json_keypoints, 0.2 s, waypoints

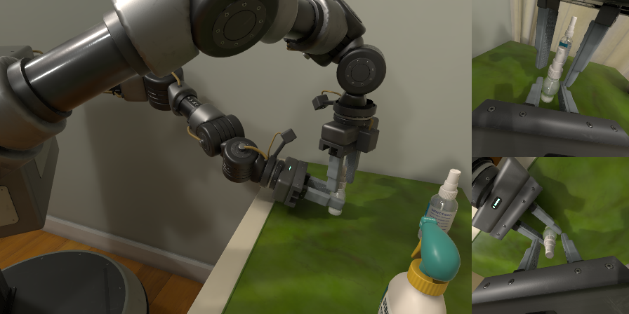R 653 -312 674, 0 0 -100, 96 27 0, 42. L 651 -312 634, 72 -65 -24, -67 -74 0, 30. Camera 263 -685 964, 37 82 -44, 91 -41 1
{"right": {"points": [652.5, -311.4, 794.4, 622.7, -320.0, 674.3, 682.7, -303.2, 674.4]}, "left": {"points": [564.5, -234.0, 663.4, 634.5, -330.4, 634.4, 667.8, -293.2, 634.4]}}

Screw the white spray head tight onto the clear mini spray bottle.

{"right": {"points": [652.7, -311.5, 794.8, 624.3, -319.8, 674.8, 681.4, -303.7, 674.9]}, "left": {"points": [564.3, -234.1, 663.8, 636.0, -328.6, 634.7, 666.1, -294.9, 634.6]}}
